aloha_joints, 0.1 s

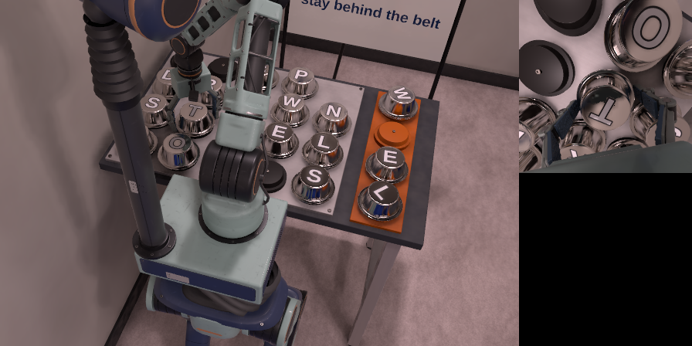R joints 0 46 40 112 -46 40 28, 416 240 24, 0 0 -100, -66 75 0, 116. Torso joints 359. Base. Camera -604 -212 1127, 62 15 -77, 27 -96 3
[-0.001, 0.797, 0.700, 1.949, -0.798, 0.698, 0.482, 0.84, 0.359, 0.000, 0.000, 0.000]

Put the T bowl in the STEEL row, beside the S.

[-0.005, 0.807, 0.691, 1.950, -0.812, 0.687, 0.490, 0.79, 0.359, 0.000, 0.000, 0.000]
